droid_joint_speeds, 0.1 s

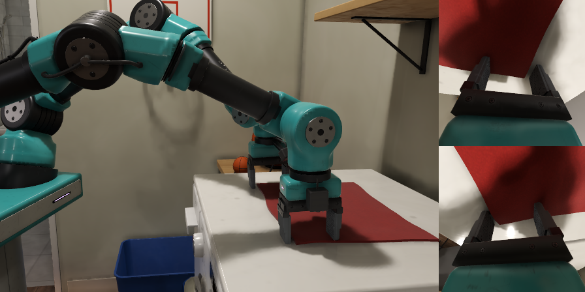R joints -10 66 55 -22 61 -86, 823 -144 867, 5 2 -100, 96 28 5, 76. L joints -11 54 84 -29 48 -42, 736 143 867, 5 1 -100, -96 -28 -5, 76. Camera 777 -785 1156, -18 96 -21, 98 18 1

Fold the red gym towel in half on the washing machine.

[0.00, 0.02, -0.01, 0.00, -0.01, 0.01, 0.19, 0.01, 0.01, 0.00, -0.01, -0.02, 0.00, 0.19]
